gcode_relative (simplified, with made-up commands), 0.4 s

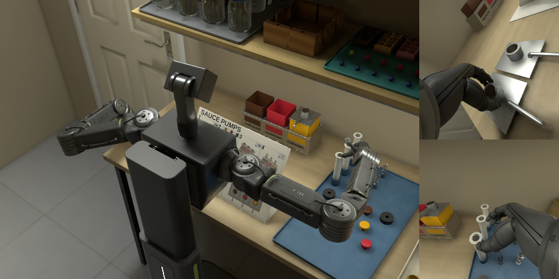R 482 -373 200, 18 68 -71, 97 -25 0, 48, tips 13 9 105, 20 70 106, 5 69 105, -9 34 55, -18 33 50. L 255 473 36, 0 0 -100, -87 49 0, 38, tips 13 -14 105, 20 -65 106, 5 -65 105, -8 -34 56, -18 -33 50. Base. Camera -767 -805 1391, 56 50 -66, 62 -78 -6

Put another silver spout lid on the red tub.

T1 G91 G1 X0.0 Y0.0 Z0.0 A0.0 B0.0 C0.0 S48.8
T2 G91 G1 X0.0 Y0.0 Z0.0 A0.0 B0.0 C0.0 S28.3
T2 M100 (thumb) 0.1 1.0 0.1
T2 M100 (index) 0.0 7.8 0.0
T2 M100 (middle) 0.0 8.2 0.0
